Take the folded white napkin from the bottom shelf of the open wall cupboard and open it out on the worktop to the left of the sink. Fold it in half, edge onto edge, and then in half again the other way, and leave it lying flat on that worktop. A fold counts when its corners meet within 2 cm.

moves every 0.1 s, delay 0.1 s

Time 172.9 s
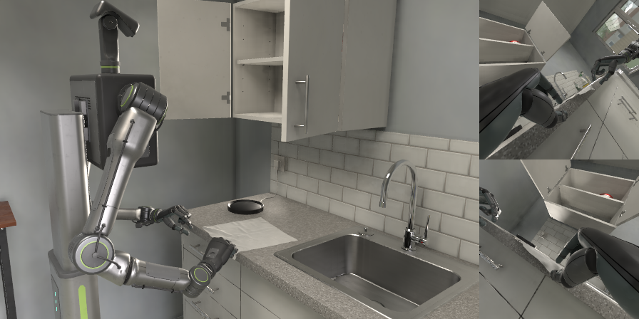C511 R487652574535553577521415549008t518538648i518574649m507552588r488548578l475547571e401608486 L444652637576553463453585524008t518463648i518426649m508448588r488452579l474453571e334618617

hold
hold
hold
R499494499 L501487501499503507500
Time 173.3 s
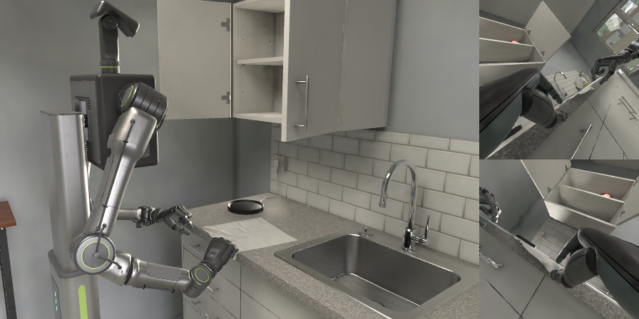C511 R488652575535553577522415549008t518538648i518574649m507552588r488548578l475547571e402608486 L445652637576553463453585524008t518463648i518426649m508448588r488452579l474453571e335618618

R499488497 L504474503498506514500
R499484496 L510467504497509519500
R499482496 L516470505496510522500
R499483496 L524480506496510522500
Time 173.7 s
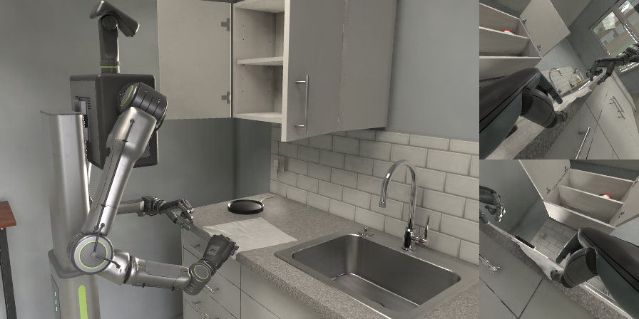C511 R488648574535553577521415549008t518538648i518574649m507552588r488548578l475547571e401607484 L446645638565562456442578526008t518463648i518426649m508448588r488452579l474453571e336618619

R499484496 L532488507496510522500
R499488498 L537495508496510522500
R499493499 L539498507496510522500
L539500507497510523500
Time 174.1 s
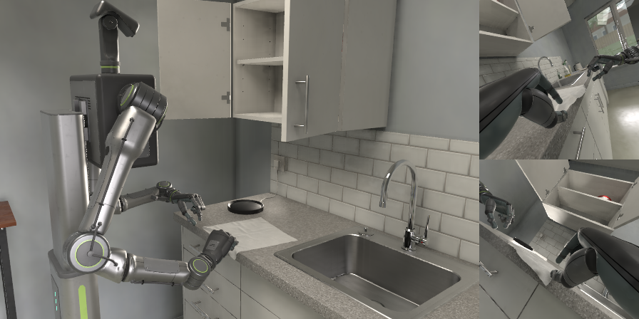C511 R487644573535553577522415549008t518538648i518574649m507552588r488548578l475547571e400605481 L454642639545573448430565529008t518463648i518426649m508448588r488452579l474453571e348621628

L539500507497510523500
L539500507497510522500
L539500507497510521500
L533504506498508518500
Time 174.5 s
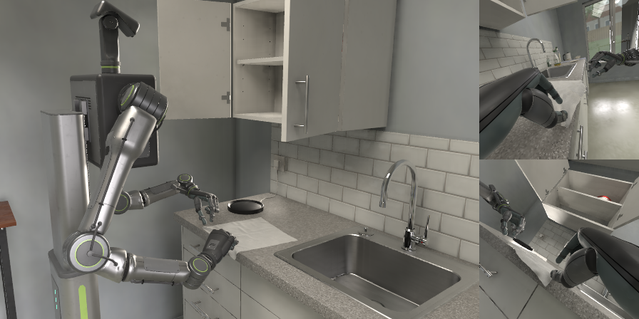C511 R487643573535553577522415549008t518538648i518574649m507552588r488548578l475547571e399605481 L467643641515579440418544537008t518463648i518426649m508448588r488452579l474453571e368621639

L526508505499506513500
L517513503500503508500
L509515502
L504511501
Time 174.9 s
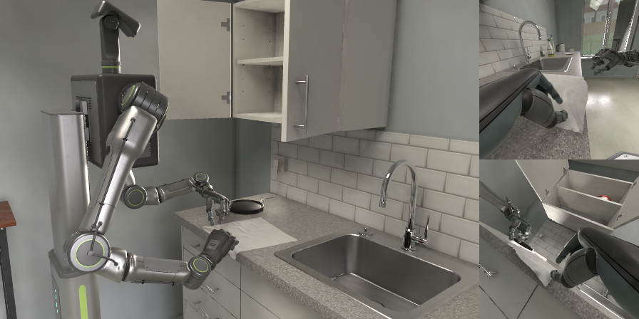C511 R488643573535553577522415549008t518538648i518574649m507552588r488548578l475547571e399605481 L476646643499578438415532542008t518463648i518426649m508448588r488452579l474453571e383618648

hold
hold
hold
L496502498t497501500
L491502495t496502500
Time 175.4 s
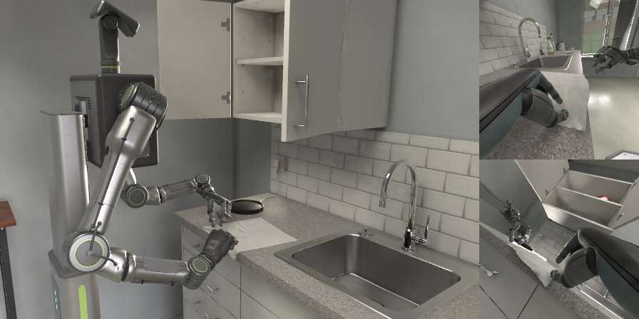C511 R487643573535553577521415549008t518538648i518574649m507552588r488548578l475547571e399605481 L476648643499579438415531542006t520461648i518426649m508448588r488452579l474453571e385617649

R499499500 L486502492
L482501490t496504501
L479502489t498506501
L479501490t498507502
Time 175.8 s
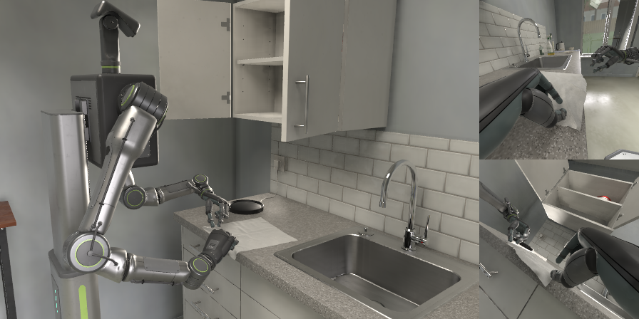C511 R488643573535553577522415549008t518538648i518574649m507552588r488548578l475547571e399605481 L474648641499579439415531542003t517458647i518426649m508448588r488452579l474453571e382618646

L481502491t499508502
L483501492t499509502
Lt499510502
Lt499511502
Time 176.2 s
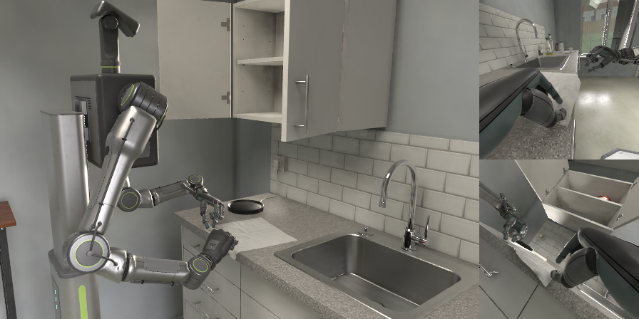C511 R487643572535553577522415549008t518538648i518574649m507552588r488548578l475547571e399605481 L468648638499579439415532542003t517458647i518426649m508448588r488452579l474453571e378619642

Lt499511502
Lt499511502
hold
Lt499511502
Lt504512503
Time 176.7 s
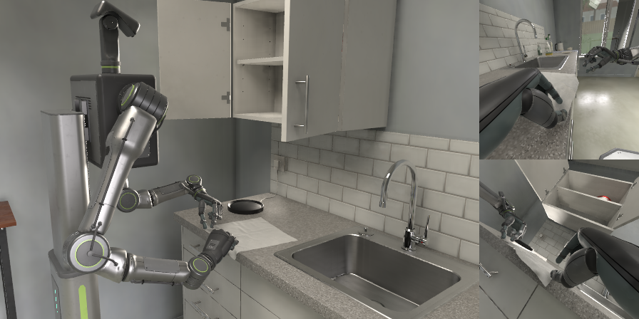C511 R488643573535553577522415549008t518538648i518574649m507552588r488548578l475547571e399605481 L467647638499579439415532542006t518461647i518426649m508448588r488452579l474453571e377619641

hold
Lt504510502
Lt504508501
L497502499
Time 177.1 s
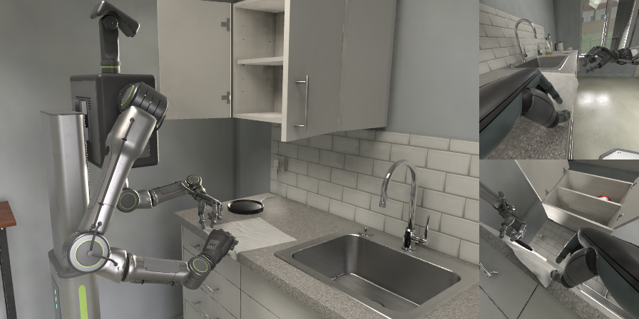C511 R487643573535553577522415549008t518538648i518574649m507552588r488548578l475547571e399605481 L467647638499579439415531542010t524465649i518426649m508448588r488452579l474453571e377619641

Lt503507501
Lt503506501
hold
Lt503503500
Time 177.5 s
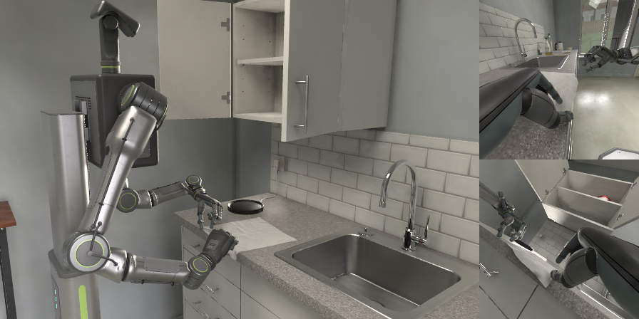C511 R487643573535553577522415549008t518538648i518574649m507552588r488548578l475547571e399605481 L466648637499579439415531542016t529471650i518426649m508448588r488452579l474453571e377619641

Lt503501500
hold
Lt502500500
Lt502500500
Lt502500500
L499498501t502500500
L500491505500500501500t502500500
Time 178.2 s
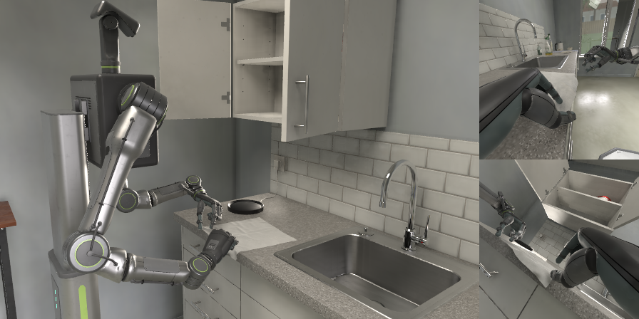C511 R487643573535553577522415549008t518538648i518574649m507552588r488548578l475547571e399605481 L466648637499579439415532542018t534473650i518426649m508448588r488452579l474453571e377620640

L502485509500499504500t502500500
L503487515501498509500
L504495519503496515500t502500500
L504503520503496517500
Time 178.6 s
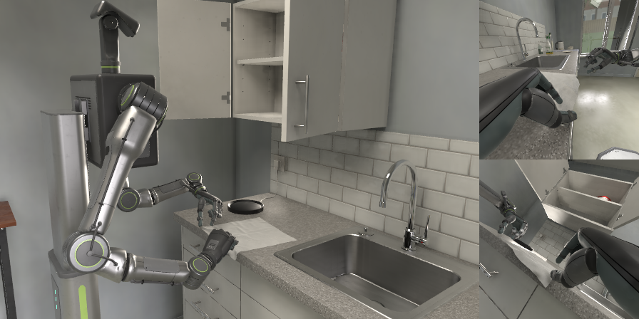C511 R487643573535553577522415549008t518538648i518574649m507552588r488548578l475547571e399605481 L467645639497579439414530541018t536473650i518426649m508448588r488452579l474453571e378619643

L504508518503496515500
L503511512502497510500t501500500
L502513507t501500500
L500510502t501500500
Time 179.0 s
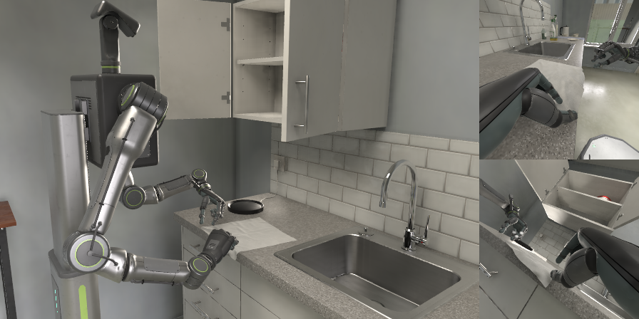C511 R488643573535553577522415549008t518538648i518574649m507552588r488548578l475547571e399605481 L468646645486579440409513538018t537473650i518426649m508448588r488452579l474453571e382618649

Lt501500500
Lt501500500
L499501500t501500500
Lt501500499
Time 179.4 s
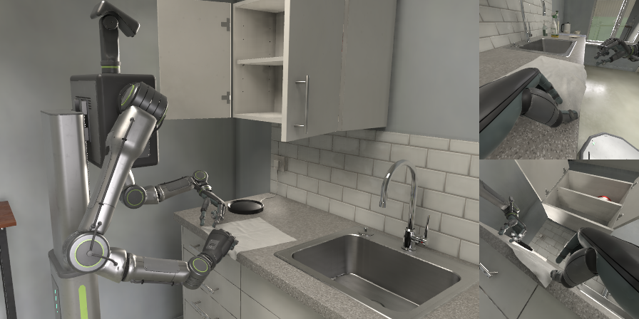C511 R487643572535553577522415549008t518538648i518574649m507552588r488548578l475547571e399605481 L469649646485579441408510537018t539473650i518427649m508448588r488452579l474453571e383618649

Lt501500499
L496501499
L493501497t501501500
L488502494
L483502491
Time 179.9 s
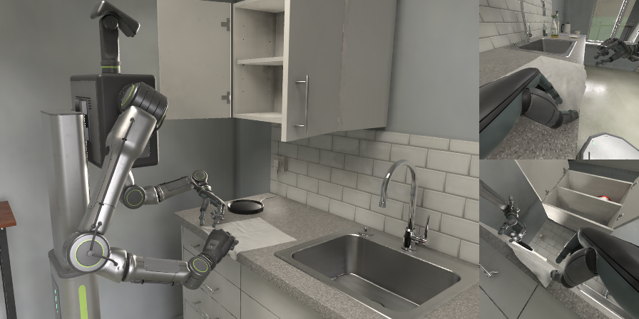C511 R487643573535553577522415549008t518538648i518574649m507552588r488548578l475547571e399605481 L468649646485579441408510537018t540473649i518426649m508448588r488452579l474453571e382618649

L480502490t501500500
L478502489i500501500
L479502490
L482502490t501500500i500501500
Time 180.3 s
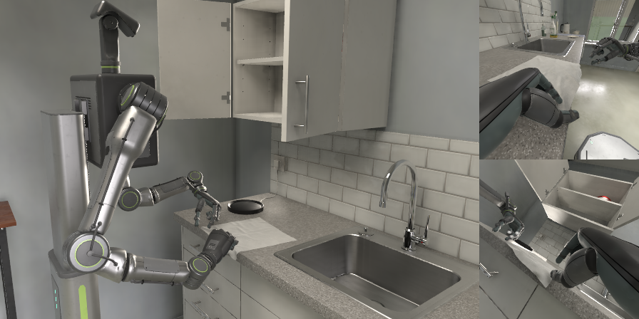C511 R487643573535553577522415548008t518538648i518574649m507552588r488548578l475547571e399605481 L463649643485579441408511537019t541474649i518425649m508448588r488452579l474453571e378619645

L486502493
Lt501500500
L494502498t501500500
hold
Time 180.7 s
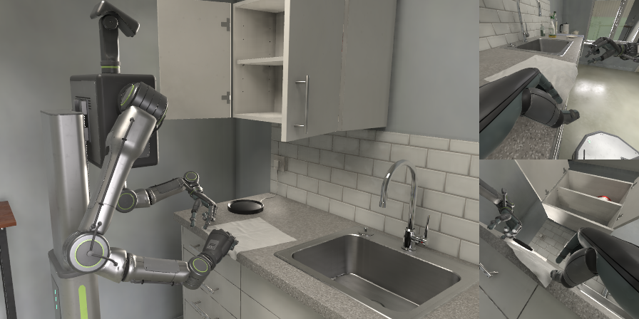C511 R487643573535553577522415549008t518538648i518574649m507552588r488548578l475547571e399605481 L459649641486579441408511537020t542474649i518425650m508448588r488452579l474453571e375620641

Lt501500500i500501500
Lt501500500
L497500499
L499492500t501500500
L502483501500500499500t501500500i500501500
L508478504500500492500
L513480505501499485500t501500500
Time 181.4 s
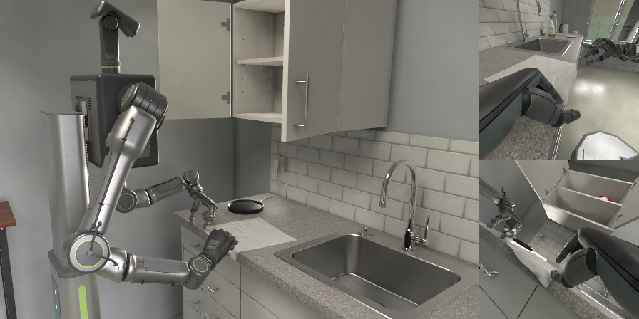C511 R487643573535553577522415549008t518538648i518574649m507552588r488548578l475547571e399605481 L459647641485579441408510537019t544474649i518426650m508448588r488452579l474453571e375620641

L516485506501499479500t501500500
L517488506501498477500
L518489507500498476500t501500500
L518490507500498477500
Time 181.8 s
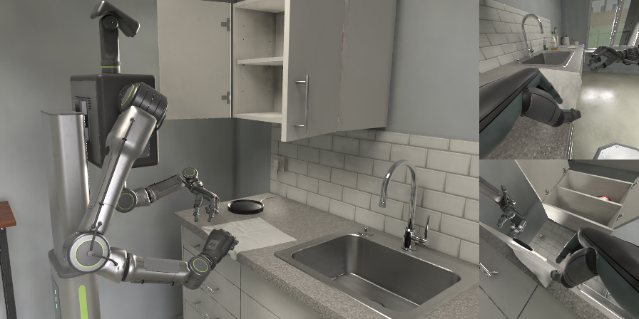C511 R487643573535553577522415549008t518538648i518574649m507552588r488548578l475547571e399605481 L464642643498581442410525537019t545474649i518426650m508448588r488452579l474453571e374620643

L513493505500498484500t501500500
L506496503500499491500
Lt502500500
hold
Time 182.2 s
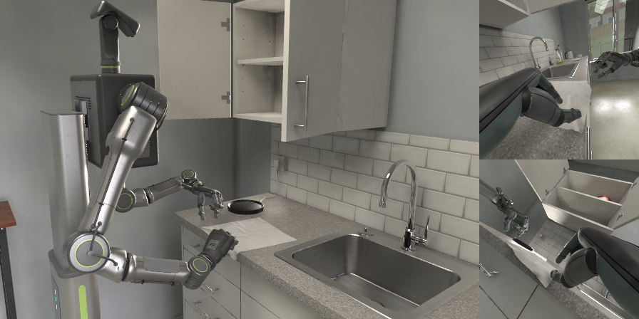C511 R487643573535553577522415549008t518538648i518574649m507552588r488548578l475547571e399605481 L471639645518579442418545535019t546474649i518426650m508448588r488452579l474453571e372620644

Lt502500499
hold
Lt502500499
hold
L499499499
Lt501500500
Lt501500500
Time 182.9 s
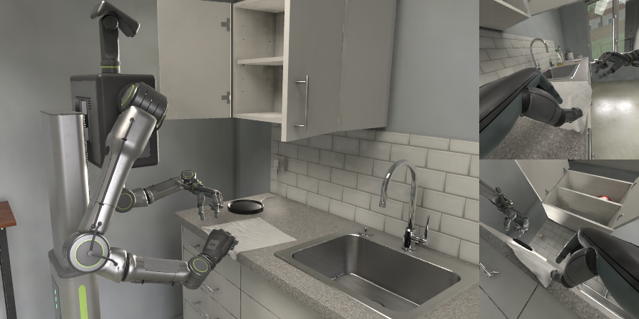C511 R487643573535553577522415549008t518538648i518574649m507552588r488548578l475547571e399605481 L471639645519579442418546535019t550474648i518426650m508448588r488452579l474453571e372620644

hold
Lt501500500
hold
Lt501500500
Lt505497499i500494501m500500502
Lt523478491i499475501m499498521r500501506l500501501
Lt536447471i504435490m496468553r498492538l499500519
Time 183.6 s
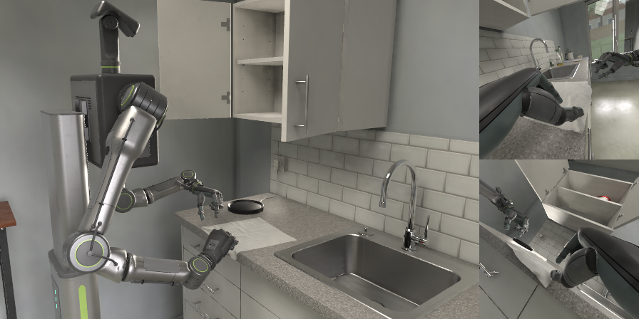C511 R487643573535553577522415549008t518538648i518574649m507552588r488548578l475547571e399605481 L471639645519579442418546535019t554473647i518422650m508448590r488452579l474453571e372620643

Lt523423453i511418471m495407552r493444563l491474548
Lt494426451i512436467m499375508r490391539l479422543
Lt477452468i510468476r490394502l478405510
Lt480480488r499432474l484436487
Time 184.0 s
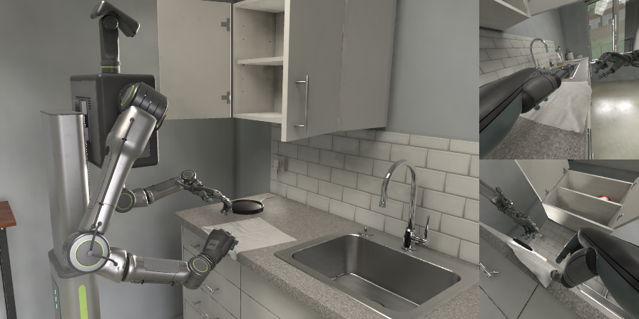C511 R487643573535553577522415549008t518538648i518574649m507552588r488548578l475547571e399605481 L471639645519579442418546535033t582388594i529336623m504338639r479371643l460402626e372620643

L498500500t492496500i500502502m501494494r502480487
Lt499510508i492528523m499526518r503503502l499500499
Lt495526515i488566534m499583523r503552522l503526514
Lt483541514i492594525m501617484r506602501l513568510
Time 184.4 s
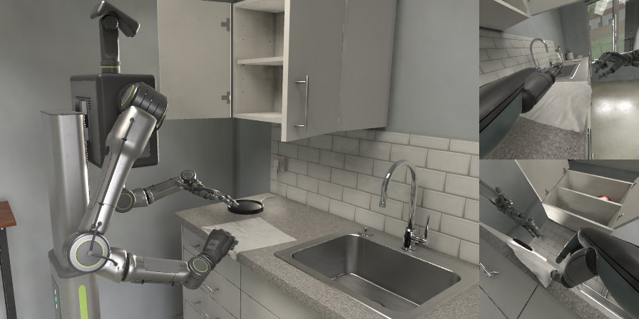C511 R487643573535553577522415549008t518538648i518574649m507552588r488548578l475547571e399605481 L471639645519579442418546535022t568383595i526347633m505337637r480339627l451363610e372620643

Lt468551502i497577509m503593449r508602456l521586473
Lt467544495i500543497m503542449r506561437l517562450
Lt477529495i500514497r503517456l511522456
Lt488513496i500506499m500502492
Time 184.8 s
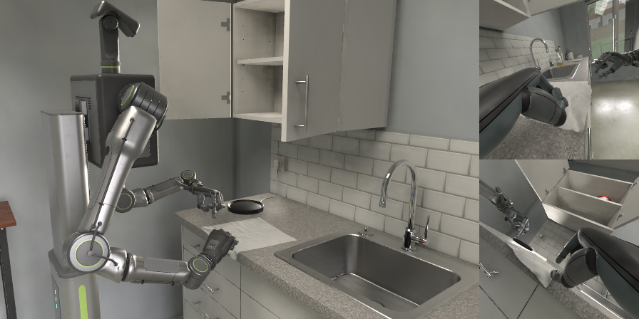C511 R487643573535553577522415549008t518538648i518574649m507552588r488548578l475547571e399605481 L470639645519579442418546535000t534439601i520436650m507447596r488451586l472454581e372620643

Lt495505496i501505499m500501494l501499495
L498504500t497502497i501505499r500500499
L497514501t499501498
L495522502
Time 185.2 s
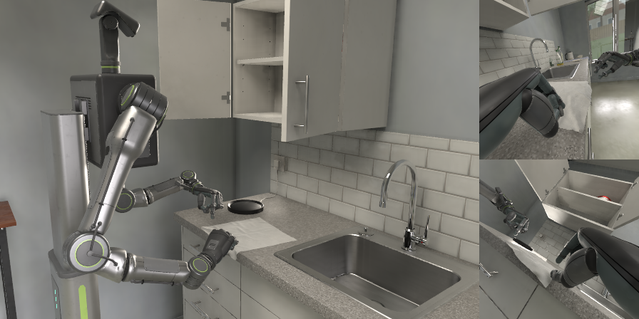C511 R487643573535553577522415549008t518538648i518574649m507552588r488548578l475547571e399605481 L470640645519579442418546535000t525447596i521442648m507449589r488452579l474454572e372620643

L495525502
L496522502
L497518501
L498512500
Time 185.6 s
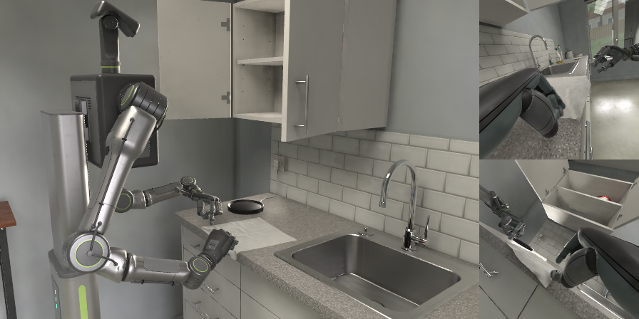C511 R487643573535553577522415549008t518538648i518574649m507552588r488548578l475547571e399605481 L469648645519579442418546535000t525447596i521443648m507449589r488452579l474454571e370620644

hold
L499502500
Li500501500
L499501500
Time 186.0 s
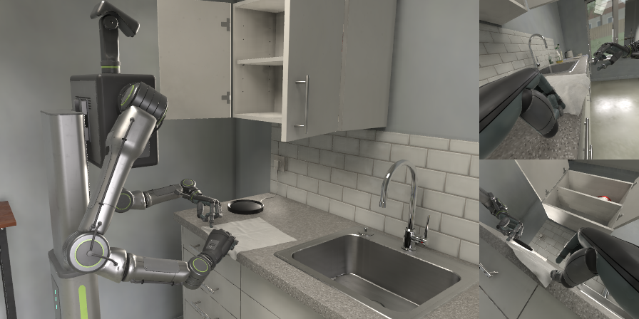C511 R487643573535553577522415549008t518538648i518574649m507552588r488548578l475547571e399605481 L469650645519579442418546535000t525447596i521443648m507449589r488452579l474454571e370620644

R499499500
L498500499i499500500
L494501497
L489501495
L483501491
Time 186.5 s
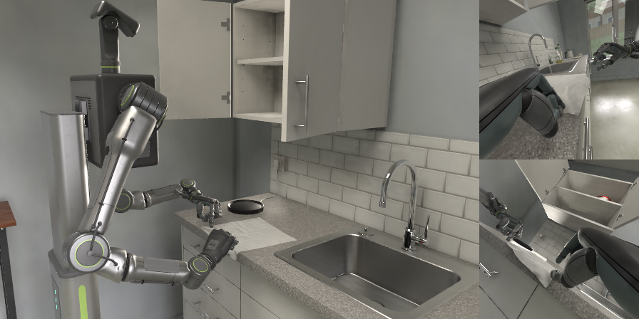C511 R487643573535553577522415549008t518538648i518574649m507552588r488548578l475547571e399605481 L469650645519579442418546535000t525447596i520442648m507449589r488452579l474454571e370621644

L478501488
L477501487
L479501488
L485501492i500502499
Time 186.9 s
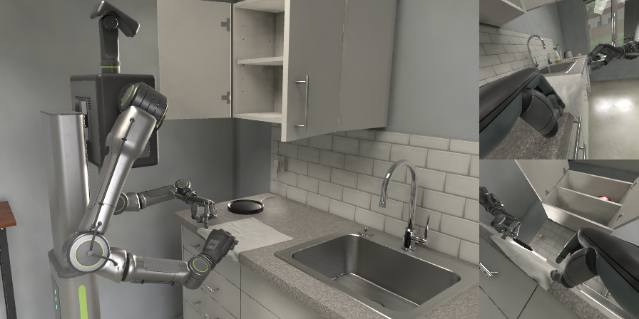C511 R487643573535553577522415548008t518538648i518574649m507552588r488548578l475547571e399605481 L463650642520579442418546535000t525447596i520442649m507449589r488452579l474454571e365621639

hold
hold
L498501500i500501500
Li499500500
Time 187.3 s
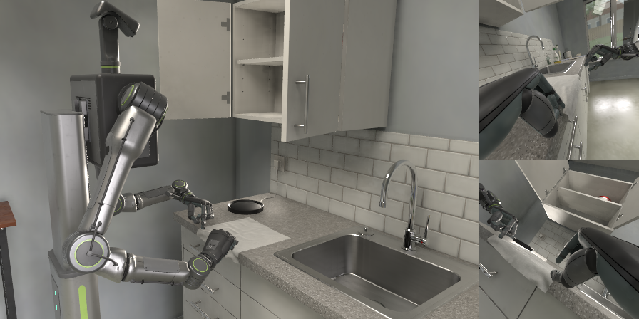C511 R487643573535553577522415549008t518538648i518574649m507552588r488548578l475547571e399605481 L460650640520579442418546535000t525447596i520441649m507449589r488452579l474454571e362621636

Li500501500
Li500504499
hold
Li500504499
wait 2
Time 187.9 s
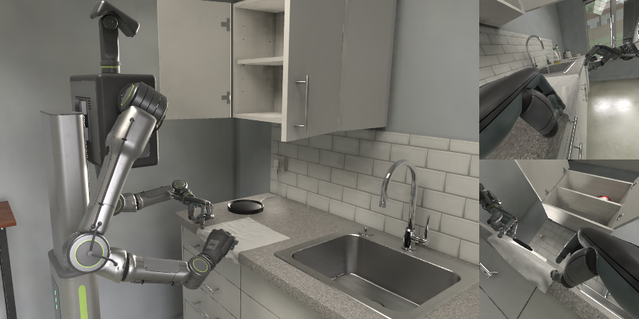C511 R487643573535553577522415549008t518538648i518574649m507552588r488548578l475547571e399605481 L460650640520579442418546535000t525447596i521444648m507449589r488452579l474454571e362621637

R500505503503502499500t500499500i500501500 L497492500
R500511505505503498500t500495500i500504500 L495484499501500499500
R501516508507505497500t500492500i500508500 L491481499502498493500i500501500
R501517508507505496500t500490500i500510500 L487484498503496487500i500498501
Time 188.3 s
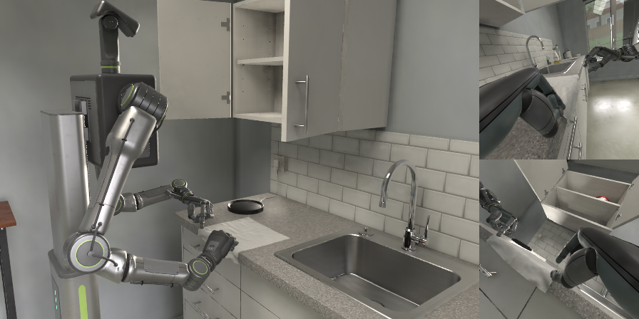C511 R488645573537551578522414546010t518536648i518575649m507552588r488548578l475547571e399606483 L460648640520579442418546535000t525447596i521445647m507449589r488452579l474454571e362621636

R500517509507505496500t500489500i500511500 L483491497504495482500
R500517508507505496500t500489500i499511500 L480494496504494479500
R500517509507505496500t500489500i499511500 L479497496505494478500
R502517509507506496500t500489500i500511500 L479498496504493478500
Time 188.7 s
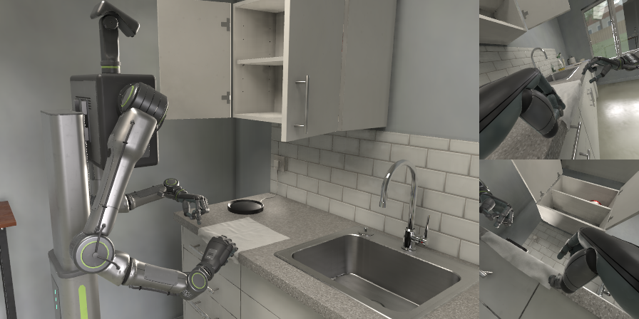C511 R488650576543543580520410538029t518523648i518588649m507552588r488548578l475547571e400609490 L456644640535577447425558534000t525447596i521444648m507449589r488452579l474454571e353621631

R504516510506505497500t500489500i500511500 L479499496505493478500
R507514512505504498500t500492500 L479499496504493478500
R511510514 L480500495505494477500
R514506516 L481501495504494478500
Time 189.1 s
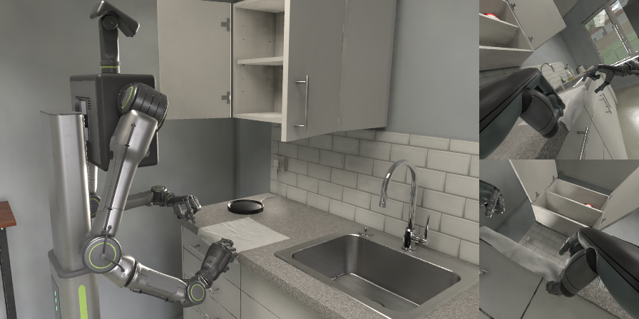C511 R490655579549535580518406529049t518510648i518601649m507552588r488548578l475547571e403613498 L450643639557568454439573532000t525447596i521443648m507449589r488452579l474454571e342620624

R516502517 L482506496504495481500
R517500517 L484511497503496486500
R517498517 L487519498502498491500
R516496516 L490522499
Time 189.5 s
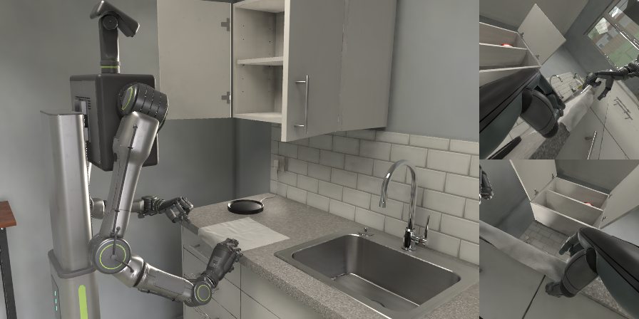C511 R494657584550534580518406528051t518509648i518602649m507552588r488548578l475547571e408615502 L446643638573556461453582532000t525447596i521443648m507449589r488452579l474454571e335618619

R512493511 L494518500
R507490507 L497510500500500500500
hold
hold
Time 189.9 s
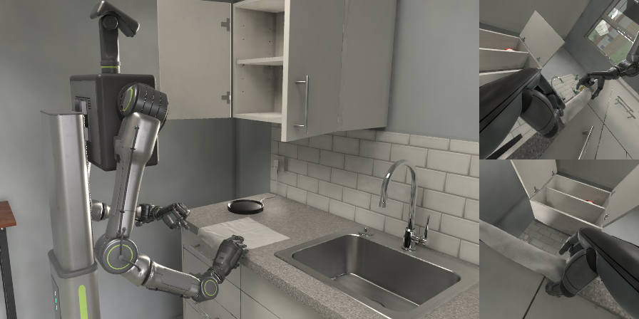C511 R500655589550534580519406528051t518509648i518602649m507552588r488548578l475547571e411617504 L443650638576552462458585533000t525447596i521443648m507449589r488452579l474454571e334618620

R499498500
hold
hold
hold
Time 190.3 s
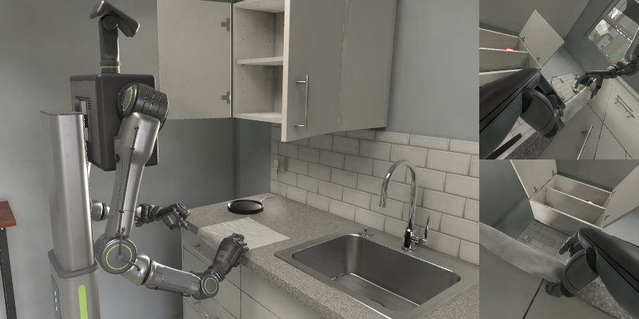C511 R500654589550534580519406529051t518509648i518602649m507552588r488548578l475547571e411616504 L443650638576553462458584533000t525447596i521443648m507449589r488452579l474454571e334618620

hold
Lt500500503i499495501
Lt498502521i497477505
Lt496522546i497457505
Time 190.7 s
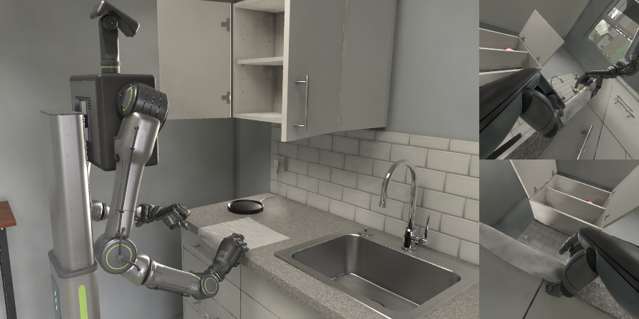C511 R500654589550534580518406528051t518509648i518602649m507552588r488548578l475547571e410616504 L443650638576553462458584533000t525447598i520441649m507449589r488452579l474454571e334618620

Lt493555547i498449500
Lt495561528i500457495l501500500
Lt497539507i500472495
Lt499516498
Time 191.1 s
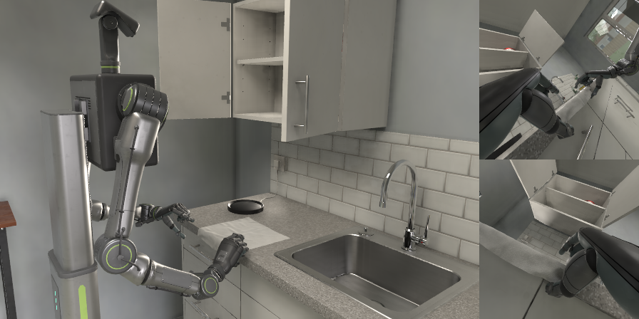C511 R500654589550534580518406528051t518509648i518602649m507552588r488548578l475547571e410616504 L443650638576553462458584533068t518503649i518386651m507449589r488452579l474454571e334618620

Lt500506498
Lt500504499
hold
hold
hold
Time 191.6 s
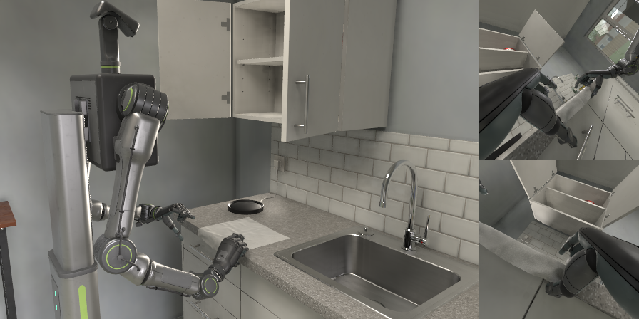C511 R500654589550534580518406528051t518509648i518602649m507552588r488548578l475547571e411616504 L443650638576553462458584533083t518513647i518376647m507449589r488452579l474454571e334618620

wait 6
R499499499 Lt500496501i500502501
R497499497 L503502499t500493501i500510502
R495498495 L506505499t500490501i500513502
R493497493 L510507498t500490500i500513500
R491496493 L511508498t500490500i500510500
